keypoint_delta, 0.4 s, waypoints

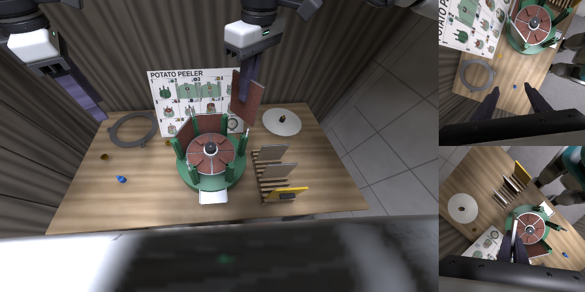R 72 260 346, 1 100 0, -76 0 -65, 7. L -312 254 294, 0 100 0, 56 0 -83, 70. Base. Head -3 56. Camera 599, 0 83 56, 100 0 0

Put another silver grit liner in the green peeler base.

R484506518495500495503500507 L500500500 B500500500 E500500
